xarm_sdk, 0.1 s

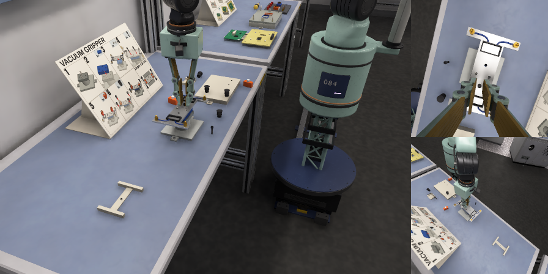R 718 -489 114, 0 -1 -100, 17 -99 1, 16. Base. Camera 1628 -59 682, -75 -29 -59, -36 93 0
arm.set_servo_cartesian([717.5, -489.5, 113.9, 179.6, 0.1, 9.6])
arm.set_gripper_position(76)
base.move(0.0, 0.0, 0.0)

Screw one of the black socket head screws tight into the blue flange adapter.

arm.set_servo_cartesian([717.2, -489.0, 113.2, 179.6, 0.1, 29.5])
